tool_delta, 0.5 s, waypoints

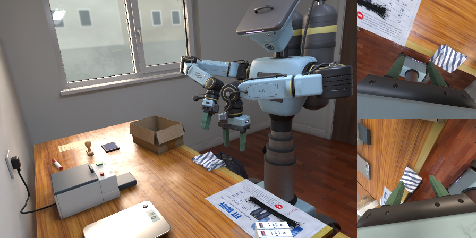R 94 384 1081, -30 88 -37, 27 45 85, 65. L 180 384 840, 1 100 0, -67 1 74, 60. Camera 510, -3 30 96, 100 9 0

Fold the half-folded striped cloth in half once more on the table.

R431483561527522549507 L499406473500499483490
